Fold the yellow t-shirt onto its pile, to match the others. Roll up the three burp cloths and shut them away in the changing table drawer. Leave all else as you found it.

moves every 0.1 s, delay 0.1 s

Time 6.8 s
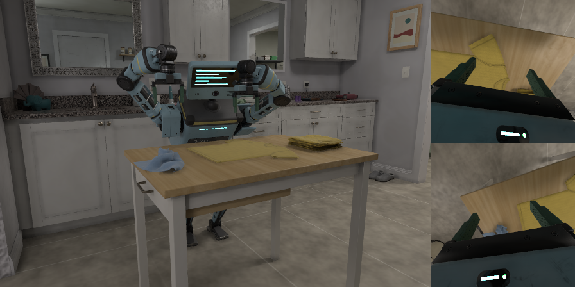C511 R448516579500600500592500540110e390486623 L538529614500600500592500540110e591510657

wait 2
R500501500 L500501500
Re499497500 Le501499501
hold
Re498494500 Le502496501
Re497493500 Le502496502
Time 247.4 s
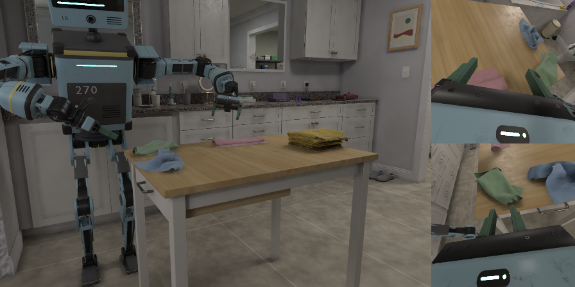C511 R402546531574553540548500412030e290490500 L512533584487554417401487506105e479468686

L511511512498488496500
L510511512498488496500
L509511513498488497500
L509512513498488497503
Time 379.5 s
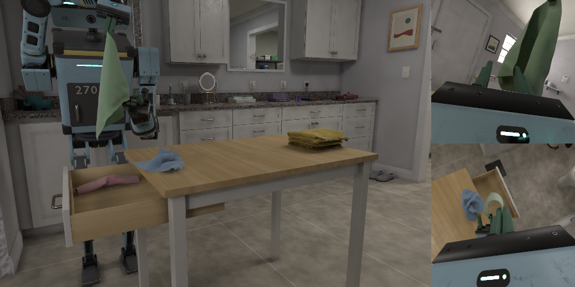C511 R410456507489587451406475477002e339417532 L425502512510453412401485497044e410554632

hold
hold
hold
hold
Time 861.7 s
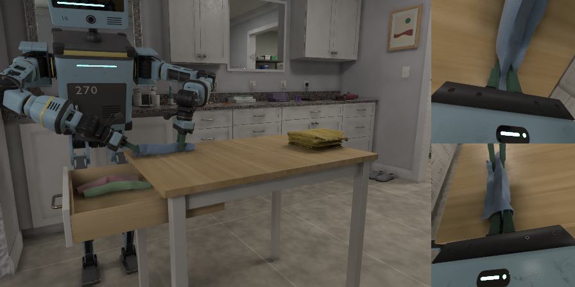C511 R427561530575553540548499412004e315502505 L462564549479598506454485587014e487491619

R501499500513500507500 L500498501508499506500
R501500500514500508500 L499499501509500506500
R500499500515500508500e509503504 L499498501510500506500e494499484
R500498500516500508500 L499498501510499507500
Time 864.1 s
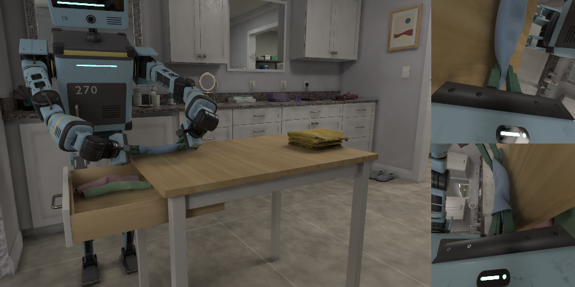C511 R427560530552522583520591464004e342515525 L460562550440558555471420553013e465501586

L499499501500500500514e504495502
L499498502499500500512
L500498501499499499500
L501499500499500499500
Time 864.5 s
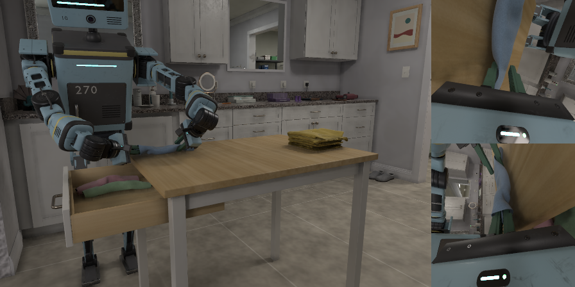C511 R427560530552522583520591464004e342514525 L460561551440559554471421554025e467499588

L502497499498500498500
L503496497496500498500
L505495495496501497500
L506495494496501497503
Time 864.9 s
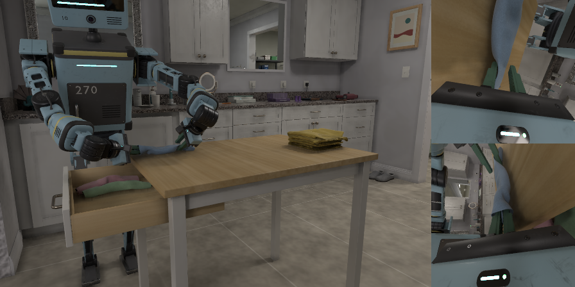C511 R427560530552522583520591464004e342515525 L462559549443564552468425558025e470497590

L506495494495501496500
L506495495495502496500
L506495495495502496500
L506495494495502495503
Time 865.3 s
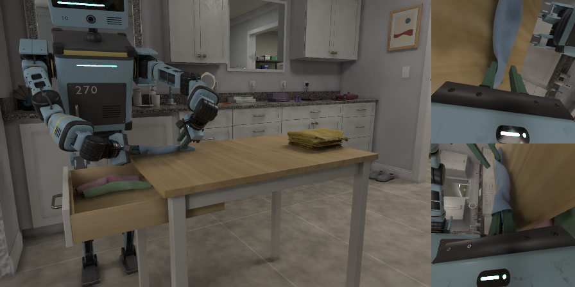C511 R427560530552522583520591464004e342515525 L464557547448570548466431564028e472494591

L506494494494501495500
L506494494493501495503
L506494495493502494500
L505493496493502494507
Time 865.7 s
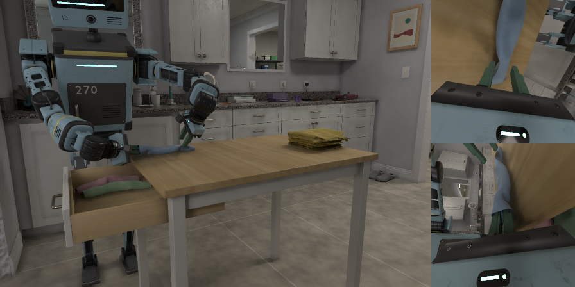C511 R427560530552522583520591464004e342515525 L467555545455579542462440571034e476490594

L502492496492501494500
L498492497491501493507
L495491498491501492500
L492491498491501493507
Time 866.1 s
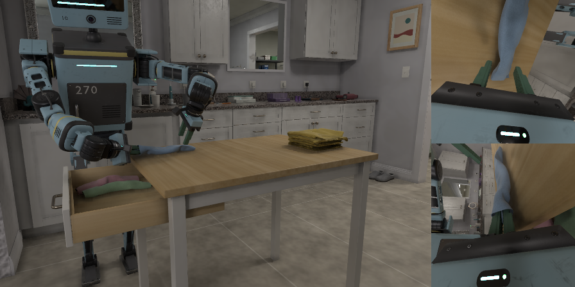C511 R427560530552522583520591464004e342515525 L466551544465588533457454578048e481486601

L490492497491501493500
L489493497491501492507e508489512
L488495497491501492500e507490510
Re501502502 L488497498491501493505e505493510
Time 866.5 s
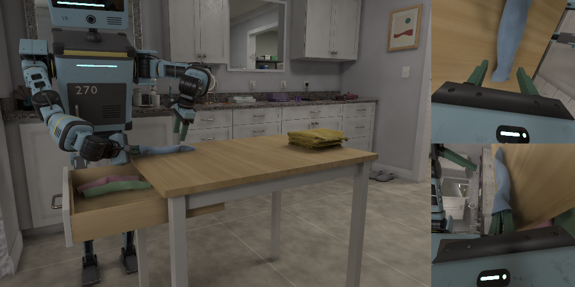C511 R427560530552522583520591464004e342515524 L462548542477595520454471584062e485481606

L488500500492501493500
L488503501492501493505
L486506502492501494500
L486505502492500494506
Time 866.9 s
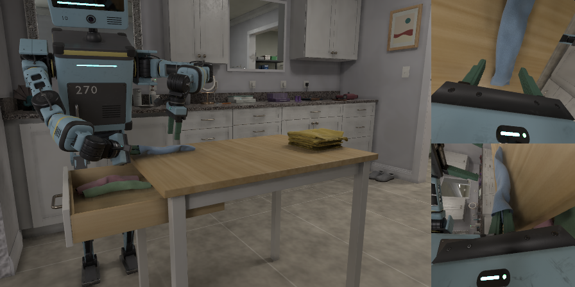C511 R427560530552522583520591464004e342515525 L456549542487599508453487587072e486481610

L488505502494500494500
L491504502495500495500
L495503501
hold
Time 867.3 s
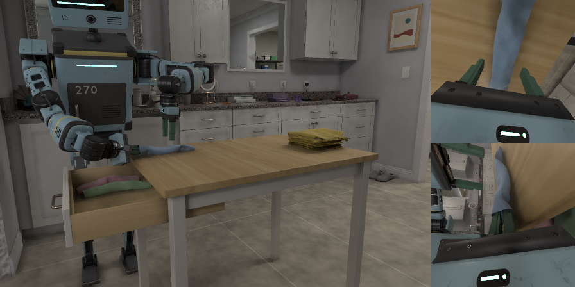C511 R427560530552522583520591464004e342515525 L452551543495600501452497588078e487481612

L500500500
hold
L500500500500500500497
L499502500500500499496
L498505499500500498500
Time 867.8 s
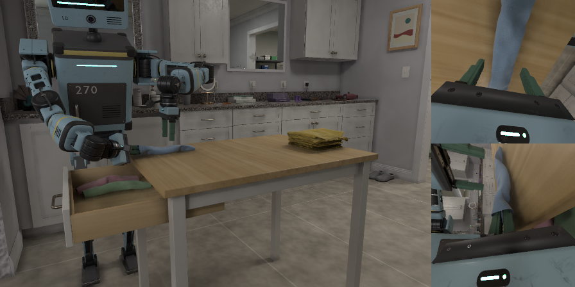C511 R427560530552522583520591464004e342515525 L452551543495600501452497588074e487481611

L497508499500501498497
L496509498500500498500
L496509498501500498497
L497509499501500498500
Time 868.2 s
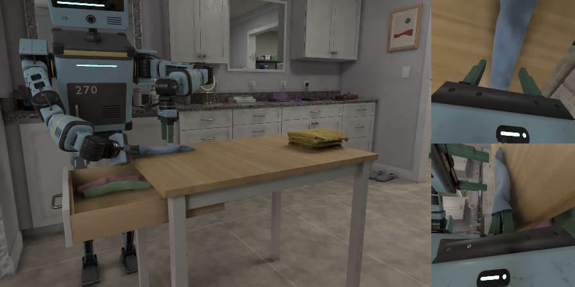C511 R427560530552522583520591464004e342515525 L450554542498600501453498588068e485483609

L498510499500500498497
L498510499
L499509499
L499508499500500500497
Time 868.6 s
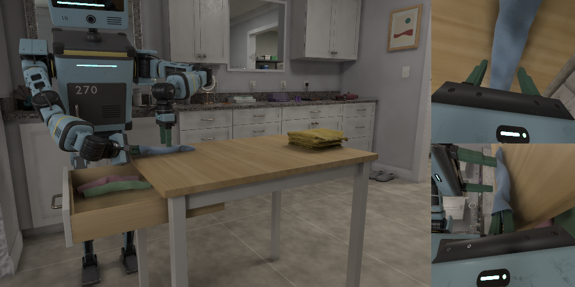C511 R427560530552522583520591464004e342515525 L449558542500600502453498588065e484485607

L499508500
L499508500e499500498
L499508500
L499507499
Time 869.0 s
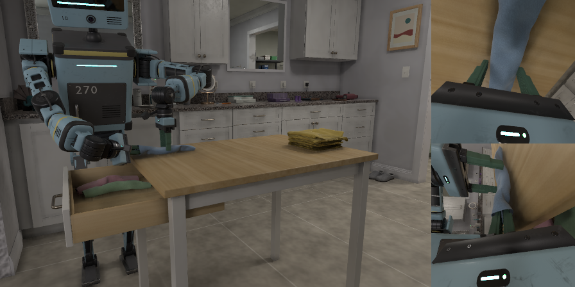C511 R427560530552522583520591464004e342515525 L449562542500600502453498588062e484486606

L500507500
L501507500500500500497
L501508501500500500496
L500505500
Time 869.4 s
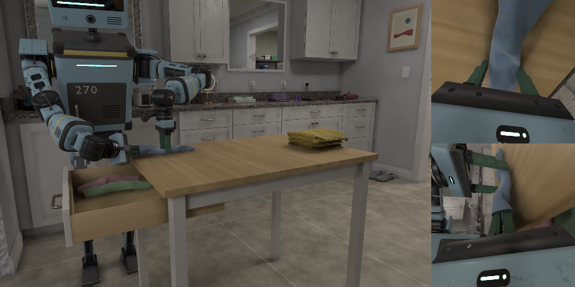C511 R427560530552522583520591464004e342515525 L449565542500600502453498588058e483487606

hold
hold
L501501500500500499497
hold
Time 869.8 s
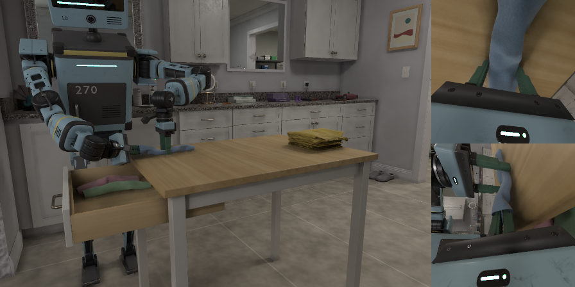C511 R427560530552522583520591464004e342515525 L449565542500600502453498588055e483487606

L500501500500500500497
hold
L500501500500500500497
hold
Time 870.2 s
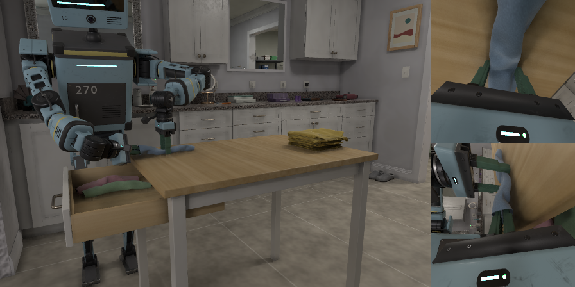C511 R427560530552522583520591464004e342515525 L449565542500600502453498588050e483487606

L501501500500500500497
hold
L501501500499500500497
hold
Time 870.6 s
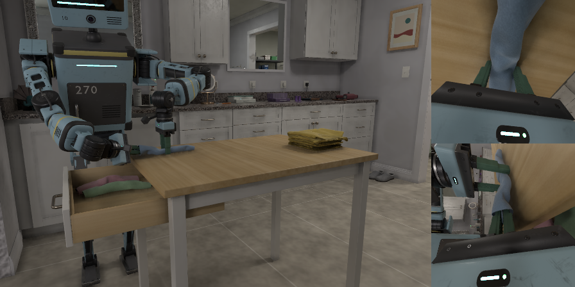C511 R427560530552522583520591464004e342515525 L449565542500600502453498588045e483487606

L500501500500500500497
hold
L500501500500500500497
hold
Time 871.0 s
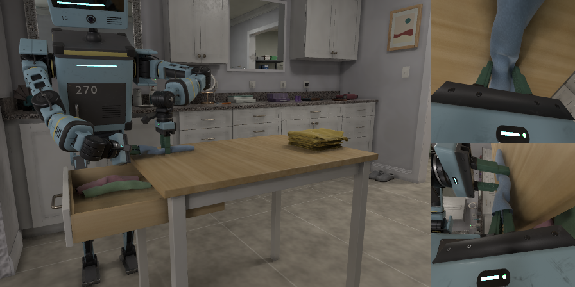C511 R427560530552522583520591464004e342515525 L449565542500600502453498588040e483487606

L501501500500500500497
hold
L500501499500500499497
hold
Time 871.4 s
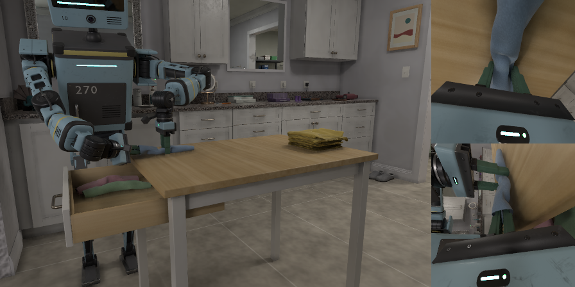C511 R427560530552522583520591464004e342515525 L449565542500600502453498588034e483487606

L500501500499500500497
hold
L501501500500499500497
hold
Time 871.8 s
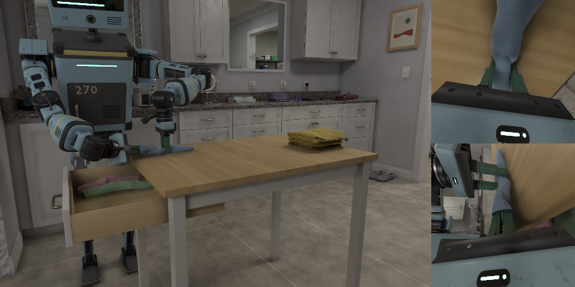C511 R427560530552522583520591464004e342515525 L449565542500600502453499588030e483487606

L501501500500500500500
L500501500500500500497
hold
L500501500500500500497
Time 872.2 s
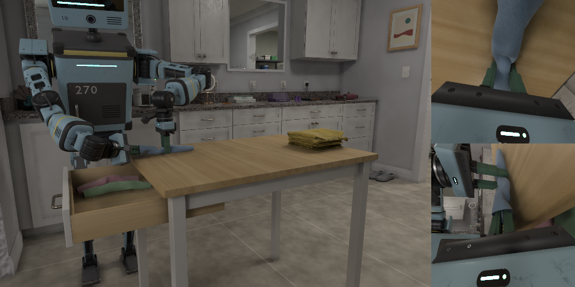C511 R427560530552522583520591464004e342515525 L449565542500600502452498588027e483487606

hold
L501501500500500500497
hold
L501501500500500500497
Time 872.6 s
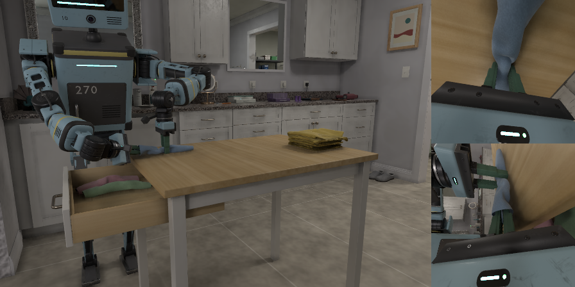C511 R427560530552522583520591464004e342515525 L449565542500600502453498588023e483487606

hold
hold
L500501500500500499497
hold
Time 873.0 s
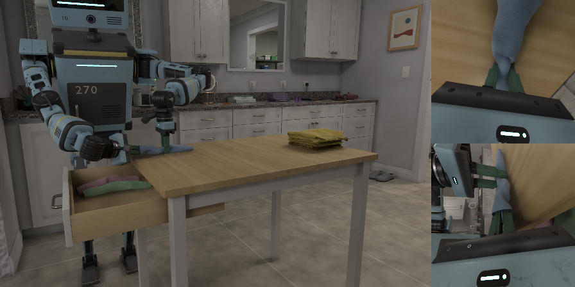C511 R427560530552522583520591464004e342515525 L449565542500600502453498588020e483487606

hold
hold
R500500500500500500515
R500500500500500500504
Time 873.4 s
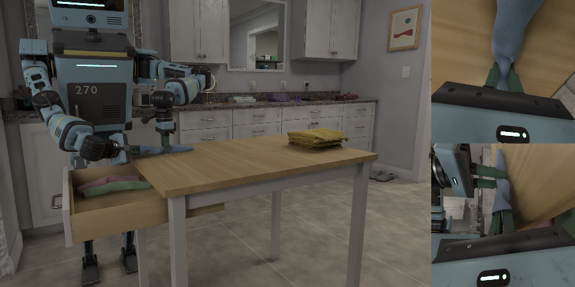C511 R427560531552522583520591464008e342515525 L449565542500600502453498588020e483487606

R500500500500500500503
hold
hold
R500500499
hold
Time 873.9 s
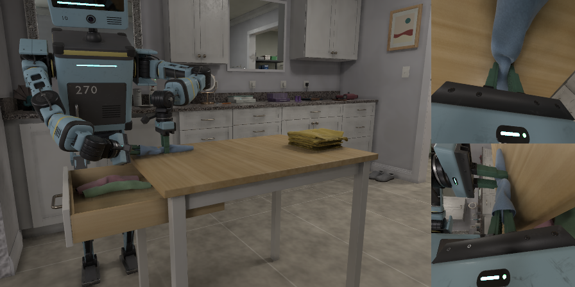C511 R427560530552522583520591464007e342515525 L449565542500600502453498588020e483487606

hold
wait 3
R499500499
R497500499499500500500
R495500498
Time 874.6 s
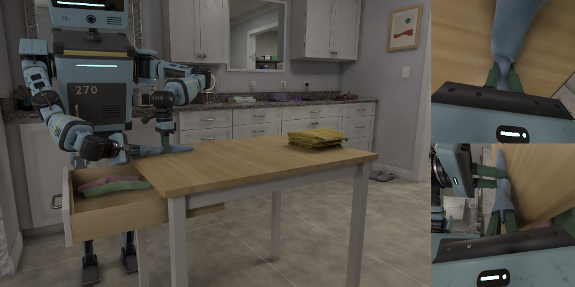C511 R427560530552522583520591463011e341515524 L449565542500600502453498588020e483487606

R495500497499500499500
R495500497499500499500 L501502500
R495500497
R494500496499500500500
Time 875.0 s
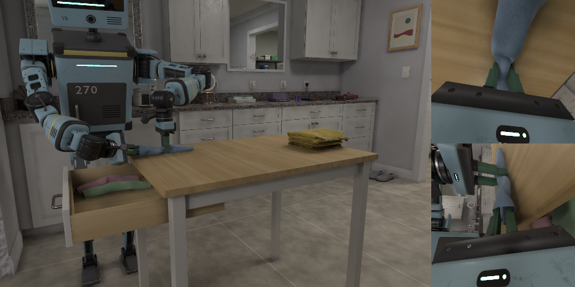C511 R425560529552523582521590462011e337516522 L449565542500600502453498588020e483487606

R494500496498500499500
R493500496
R493499497499500499500
R494499496498500499500
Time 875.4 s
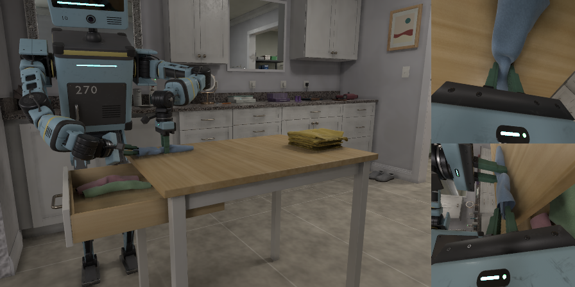C511 R422560527552524582522589460011e333517520 L449565542500600502453498588020e483487606

R494500496498500499500
R494500496497499499500
R494499496497499499500
R494498495496499498500
